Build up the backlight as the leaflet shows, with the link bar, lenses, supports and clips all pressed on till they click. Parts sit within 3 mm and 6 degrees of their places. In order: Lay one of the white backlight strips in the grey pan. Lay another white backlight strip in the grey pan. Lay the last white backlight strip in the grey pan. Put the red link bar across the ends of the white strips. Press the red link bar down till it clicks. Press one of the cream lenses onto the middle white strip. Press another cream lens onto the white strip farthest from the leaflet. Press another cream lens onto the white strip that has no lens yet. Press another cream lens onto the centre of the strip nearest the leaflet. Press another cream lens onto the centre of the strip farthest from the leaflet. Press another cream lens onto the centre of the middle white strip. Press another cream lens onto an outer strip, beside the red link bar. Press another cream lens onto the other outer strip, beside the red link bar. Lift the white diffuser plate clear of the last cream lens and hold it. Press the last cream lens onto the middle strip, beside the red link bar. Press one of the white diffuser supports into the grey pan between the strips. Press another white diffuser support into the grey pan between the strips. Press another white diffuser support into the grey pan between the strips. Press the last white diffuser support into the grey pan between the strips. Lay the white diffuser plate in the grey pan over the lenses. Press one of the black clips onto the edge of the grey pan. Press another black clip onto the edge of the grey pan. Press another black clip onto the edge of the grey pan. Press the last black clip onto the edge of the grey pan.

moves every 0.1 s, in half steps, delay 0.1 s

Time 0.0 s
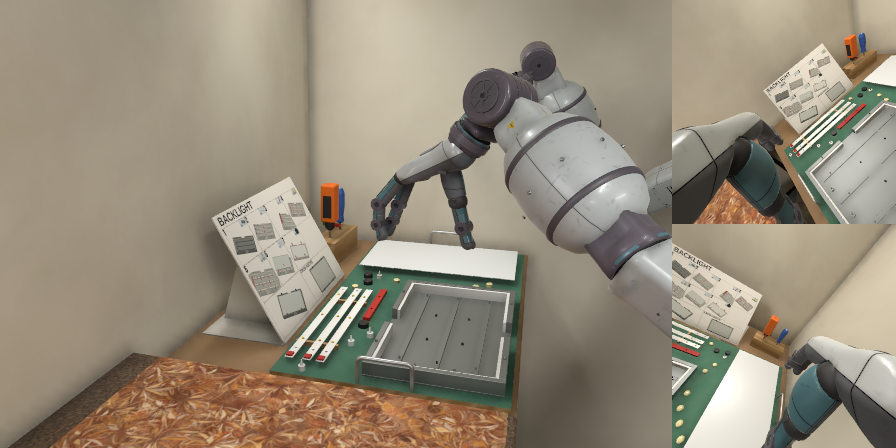C516 R593568646500600500413500549119t521487652i530630654m506630655e686603640 L535578494500600500587500451119t521513652i530370654m506370654e611583399

hold
B503502503
B510508510
B520517519
B529525528
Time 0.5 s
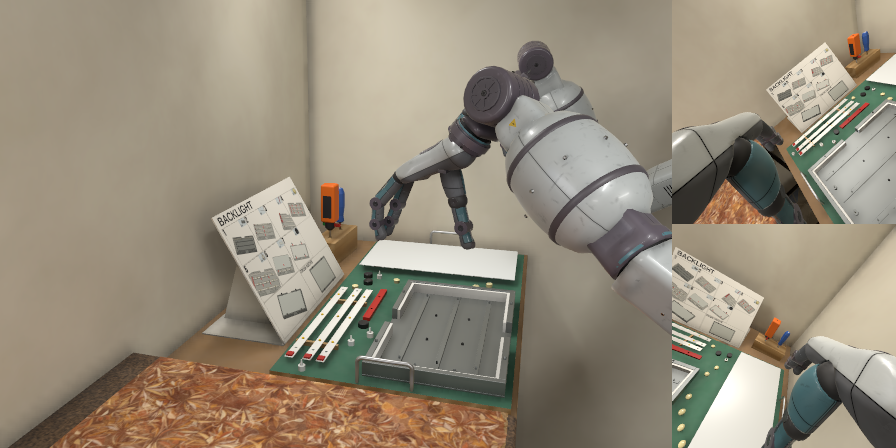C516 R589568644499600500412499548119t521487652i530630654m506630655e682603639 L534577490499600500588500452119t521514652i530370654m506370654e610583398

B535530534
B538533537
B538533537
B535530534
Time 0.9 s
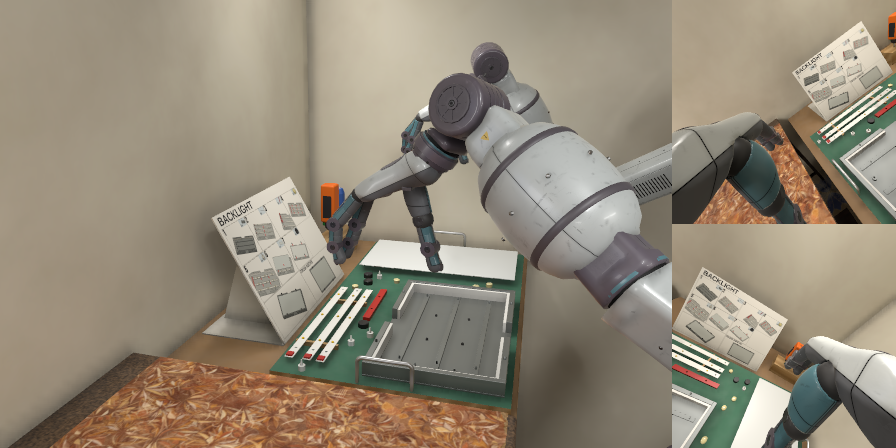C516 R555569623500600500408500538119t521486652i530630654m506630655e652603630 L515579465500600500592500462119t521514652i530370654m506370654e604583382

B529525528
B521518521
B511510512
hold
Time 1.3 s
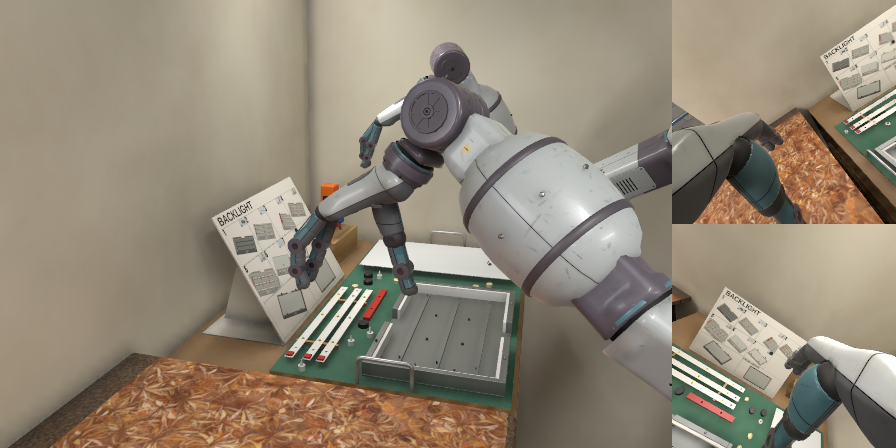C516 R531569606501600500405500531119t521486652i530630654m506630655e625603619 L504579445501600501595500469119t521514652i530370654m506370654e599583368

hold
hold
hold
hold
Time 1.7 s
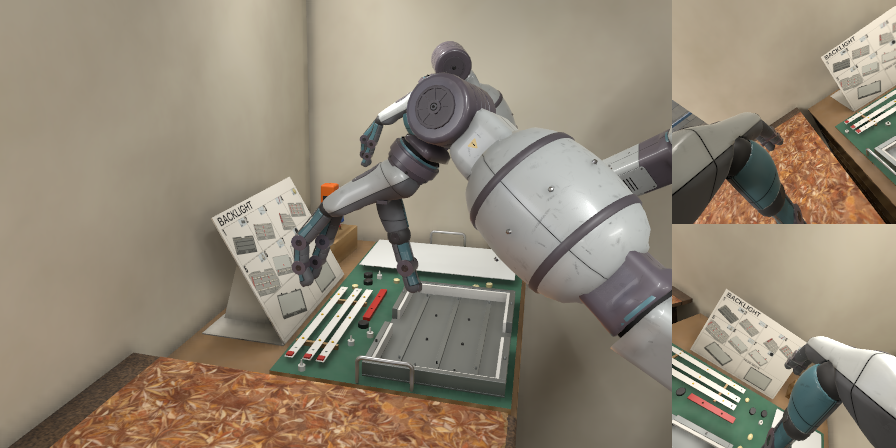C516 R533568606500600500405500531119t521486652i530630654m506630655e624603618 L506577445500600500595500469119t521514652i530370654m506370654e599583367

hold
hold
hold
hold
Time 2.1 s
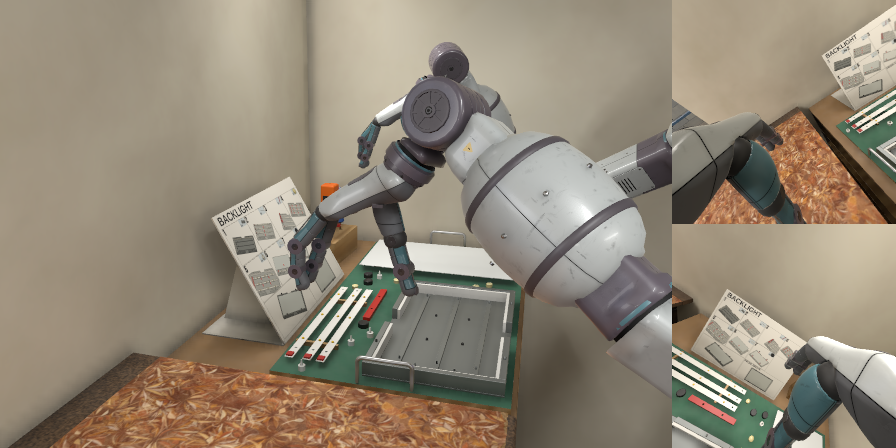C516 R532568606500600500405500531119t521486652i530630654m506630655e624603618 L505578445500600500595500469119t521514652i530370654m506370654e598583367

hold
R499490498 L498492499
R499466498501500502500e501472496 L499470498501500502500e503470497
R502442499501500504500e508448491 L502446499501500504500e509446495
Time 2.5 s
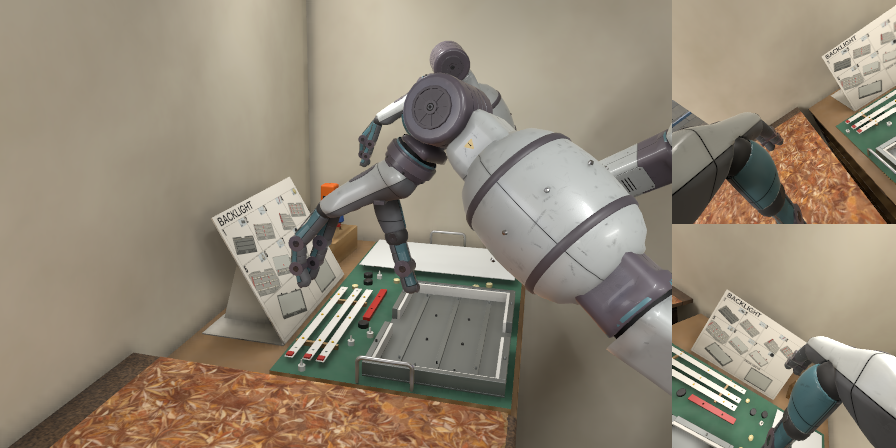C516 R532567606500600500405500531119t521486652i530630654m506630655e623603618 L505577445500600500595500469119t521514652i530370654m506370654e598583367

R504434501e516436489 L504436499e512438499
R506464500e525450486 L506462500e514452504
R498490501499500498500e525466486 L499486502499500498500e514466504
R492514500499500496500e517490489 L494510502499500496500e509484503
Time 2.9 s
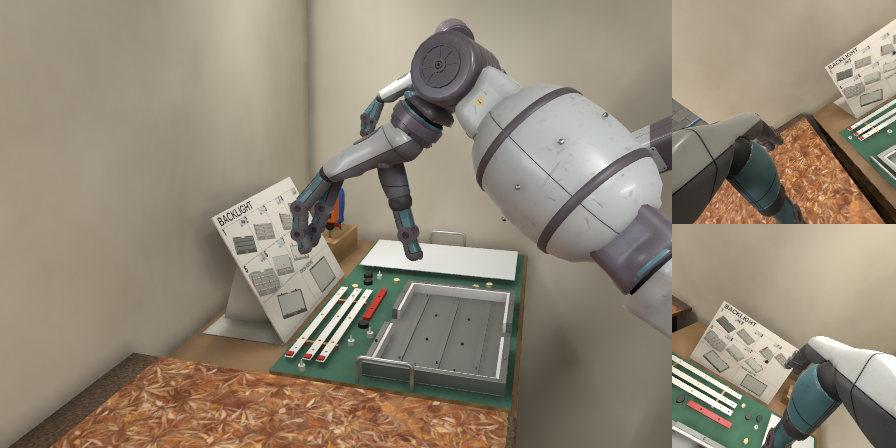C516 R533555606498600500405498531119t521486652i530630654m506630655e626591616 L506565445498600501595502469119t521514652i530370654m506370654e600571367

R494526500 L494522502
hold
L500490500
hold
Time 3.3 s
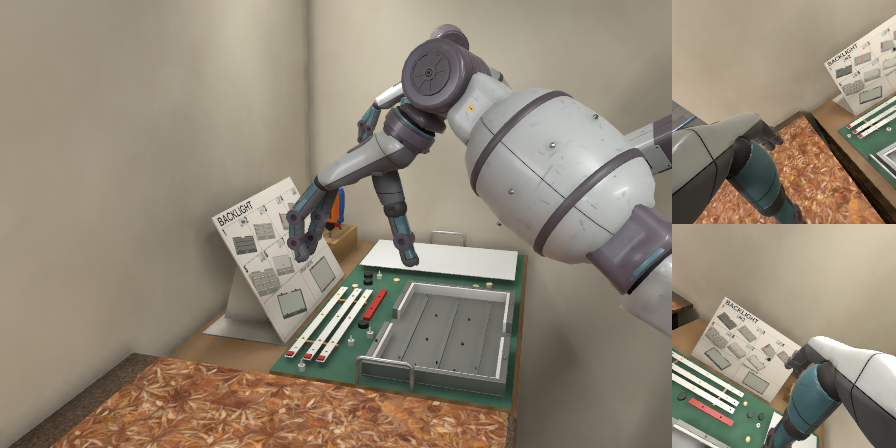C516 R532558606500600500405500531119t521486652i530630654m506630655e628590614 L505568445500600500595500469119t521514652i530370654m506370654e601570368

E499500
E484505
E459512
E435519
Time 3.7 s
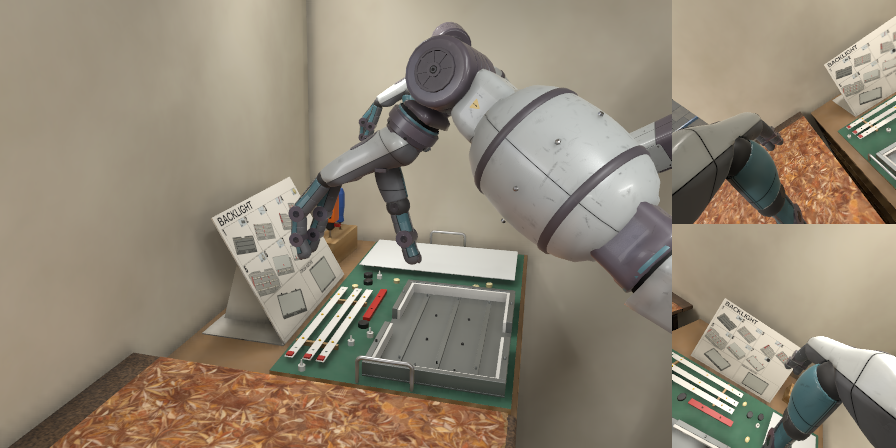C516 R532558606500600500405500531119t521486652i530630654m506630655e628590614 L505567445500600500595500469119t521514652i530370654m506370654e601569367

E429521
E444517
hold
hold
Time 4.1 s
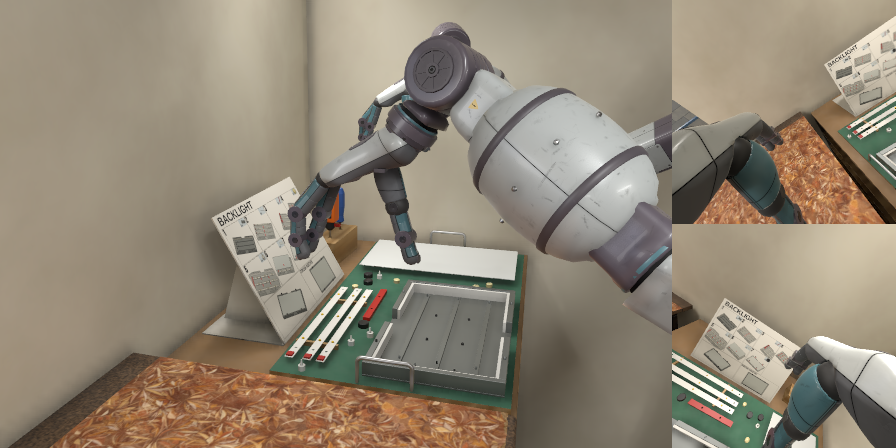C516 R532558606500600500405500531119t521486652i530630654m506630655e628590614 L505567445500600500595500469119t521514652i530370654m506370654e601569367

hold
hold
hold
hold
R519506516502500503500
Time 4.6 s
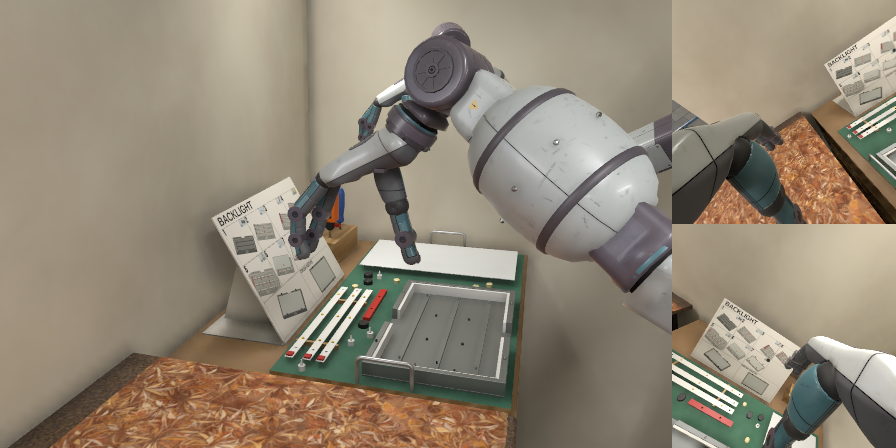C516 R532558606500600500405500531119t521486652i530630654m506630655e628590614 L505567445500600500595500469119t521514652i530370654m506370654e601569367

R541514534502498506500
R562526554502498510500
R576530566502496513500
R582534572502496513500
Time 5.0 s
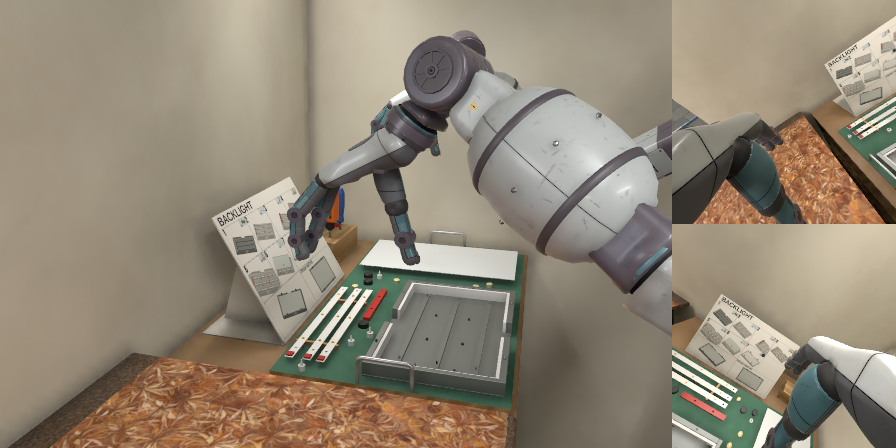C516 R541562614494600502405494530119t521486652i530630654m506630655e637595618 L505567445500600500595500469119t521514652i530370654m506370654e601569367

R582534572504496512500
R581534570504498512500
R583534569504498512500
R584534568505496514500
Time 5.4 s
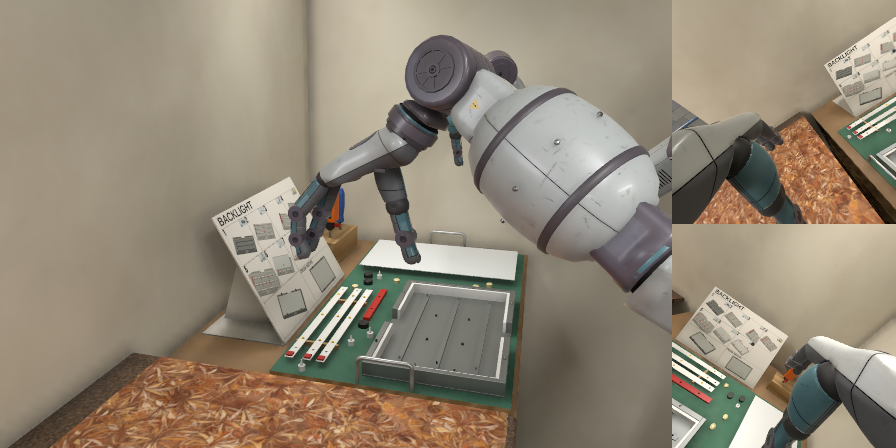C516 R559569629483599504405483527119t521486652i530630654m506630655e660607626 L505567445500600500595500469119t521514652i530370654m506370654e601569367

R586534569505496514500e614544503
R586536569504498512500e610542493
R583538569502498513500e607538486
R581536570504496512500e605536479
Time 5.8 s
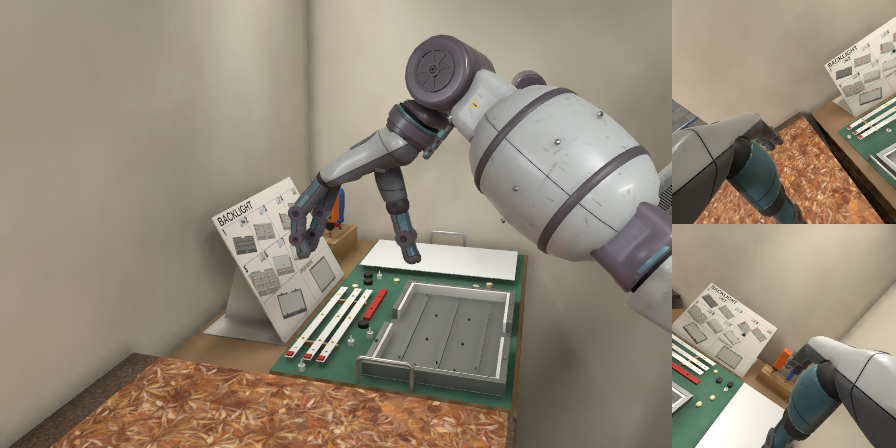C516 R577576644473596507407472524119t521486652i530630654m506630655e684616626 L505567445500600500595500469119t521514652i530370654m506370654e601569367

R580536568504496512500
R568530558502498510500
R551526545503500508500
R527512525
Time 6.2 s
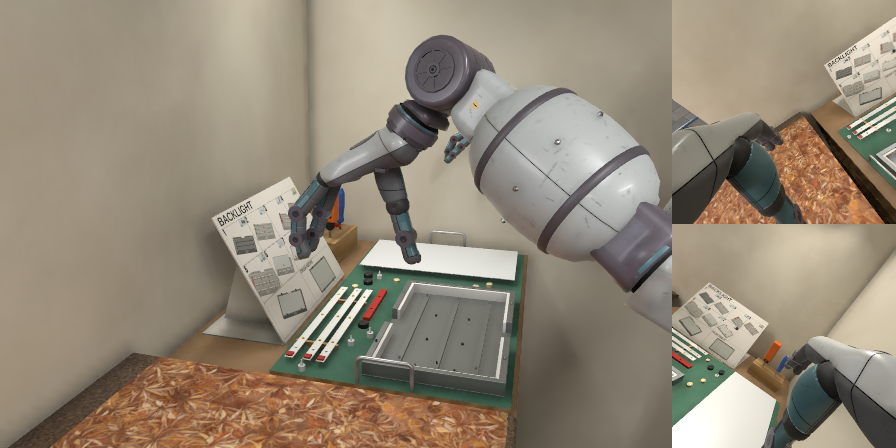C516 R592583658464593508409463521119t521486652i530630654m506630655e705623621 L505567445500600500595500469119t521514652i530370654m506370654e601569367

hold
hold
R497502500
hold
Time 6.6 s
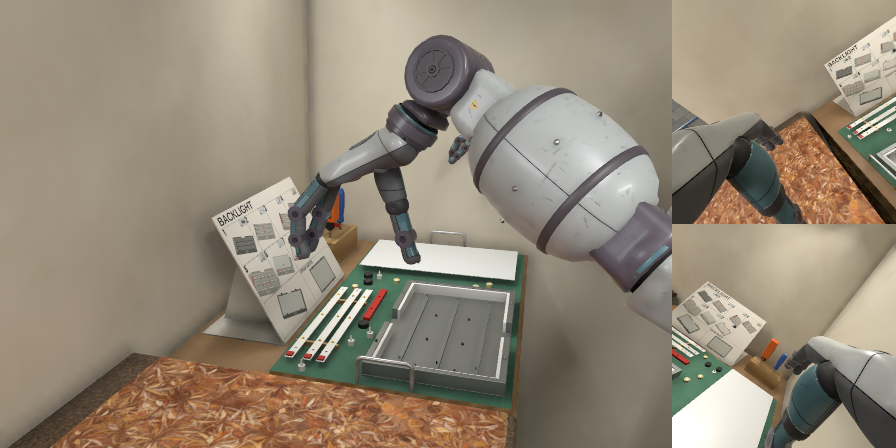C516 R594584660463593509410462521119t521486652i530630654m506630655e709624620 L505567445500600500595500469119t521514652i530370654m506370654e601569367

hold
Lm500501500
Li497500500m500518500
Li494500500m500549485
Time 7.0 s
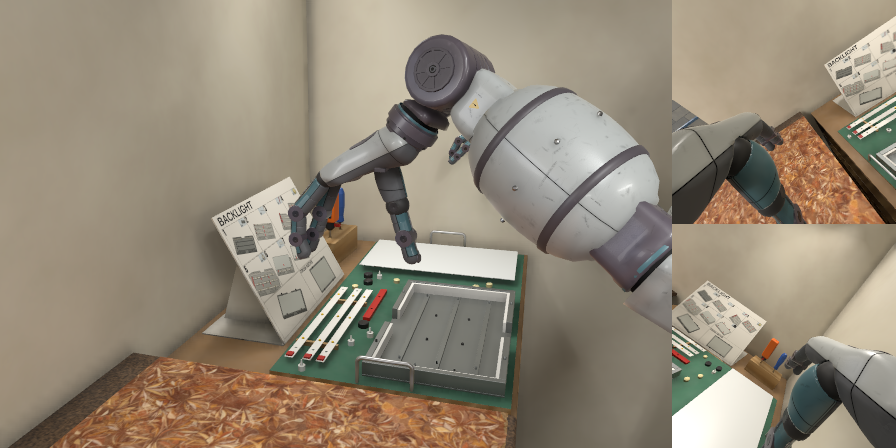C516 R594584660463593509410462521119t521486652i530630654m506630655e709624620 L505567445500600500595500469119t521514652i530370654m506371654e601569367

Li493500499m502566457
Li495500499m503553443
Lm503525456
hold
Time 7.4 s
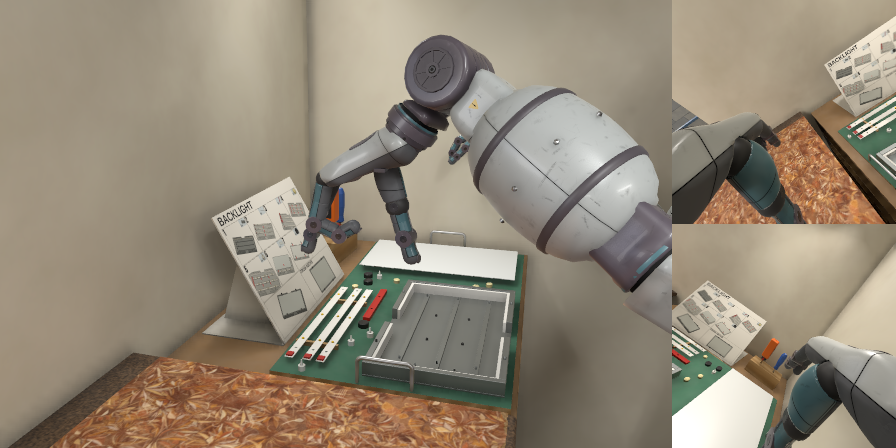C516 R594584660463593509410462521119t521486652i530630654m506630655e709624620 L505567445500600500595500469087t521514652i522371653m508443605e601569367

Lm500501494
hold
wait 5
L499512523t500498501i499509502
L499526550t500495501i499513502
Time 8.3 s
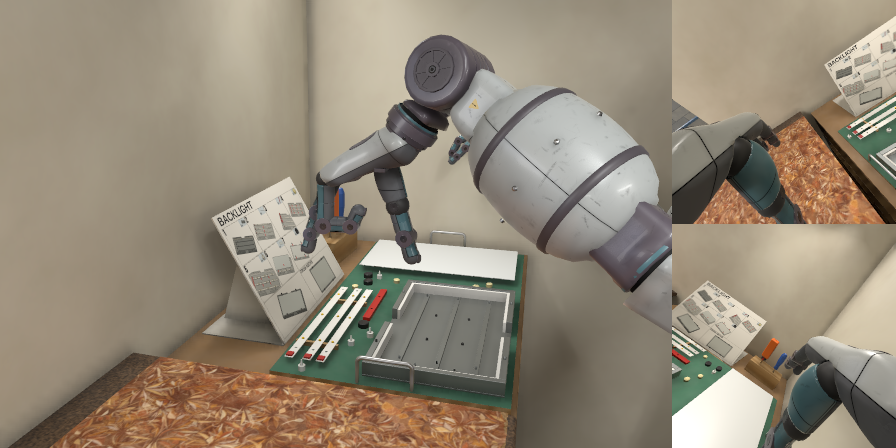C516 R594584660463593509410462521119t521486652i530630654m506630655e709624620 L505567445500600500595500469085t521514652i522371653m508445593e601569367

L496540578t500492501i500514501
L495546594t500489501i500512500
L497550600t500488501i500510500
L498548602i500510497
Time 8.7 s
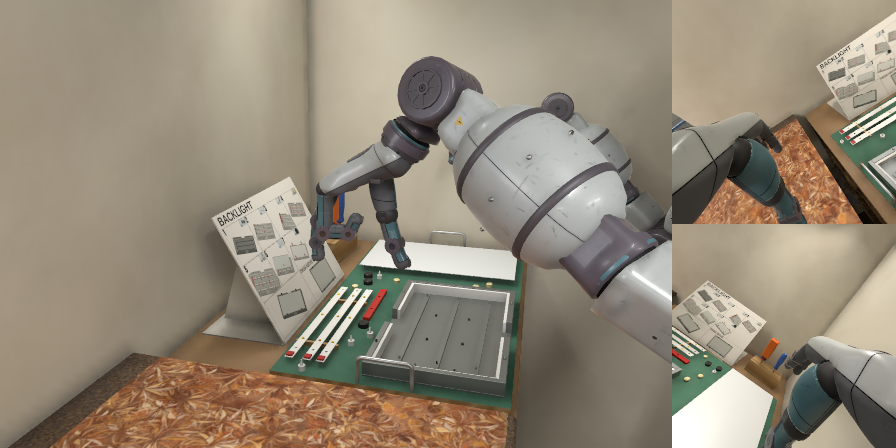C516 R594584660463593509410462521119t521486652i530630654m506630655e709624620 L505575460500600500595500469069t522506654i522387654m508445593e596576376

L500548600t500495499i501511492
L500550600t500494499i502510486
L498550602t500491499i503509484
L497550603t500492498i502509489
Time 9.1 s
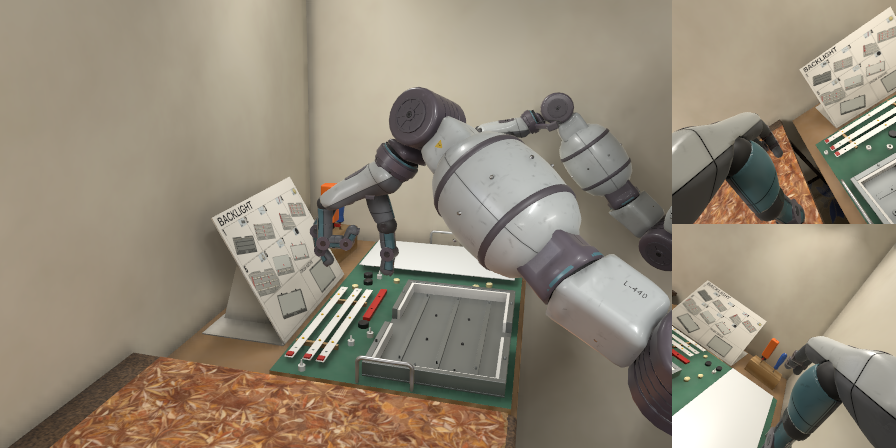C516 R594584660463593509410462521119t521486652i530630654m506630655e709624620 L504585481500600500595500469051t522495654i523403646m508445593e589584391

L497552600t501491492i502509495
L496552598t502489484i501510499
L497552600t502489482i501510500
L498552602t501490488
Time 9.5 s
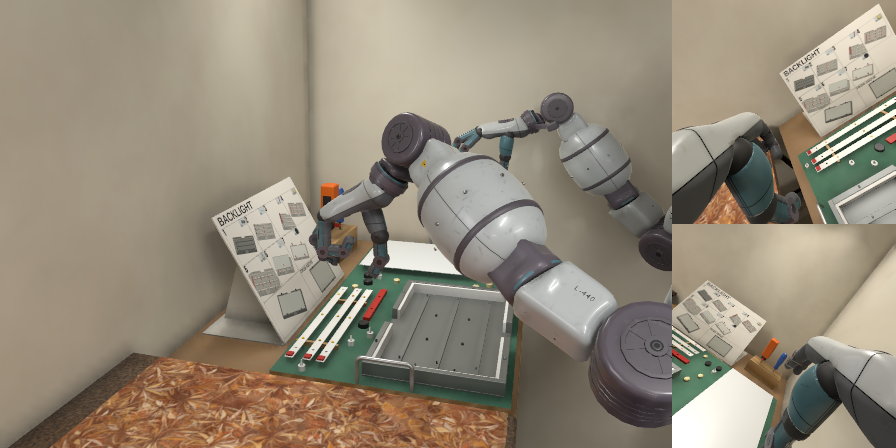C516 R594584660463593509410462521119t521486652i530630654m506630655e709624620 L503596503501600500595499469032t523482646i525414635m508445593e585591407

L498552602t500491495i500505500
L498550602t500491499i500504500
L500550600e491516575
L500550598t500493500
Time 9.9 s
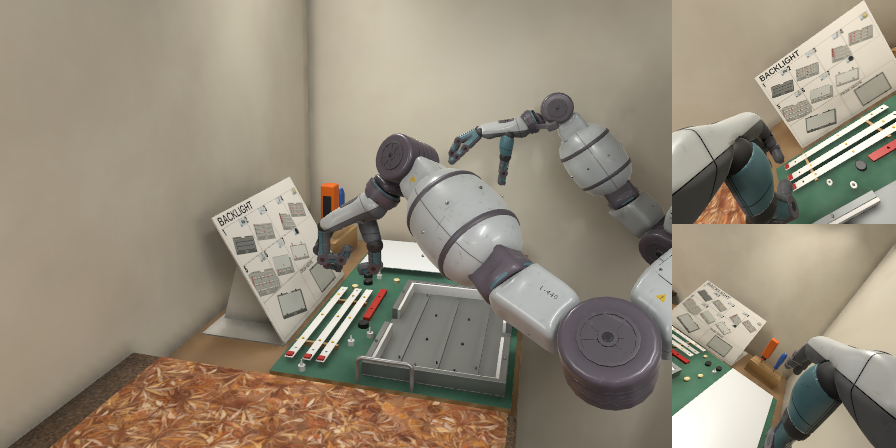C516 R594584660463593509410462521119t521486652i530630654m506630655e709624620 L503607525501600500595499469016t524470634i526422635m508445593e582596425

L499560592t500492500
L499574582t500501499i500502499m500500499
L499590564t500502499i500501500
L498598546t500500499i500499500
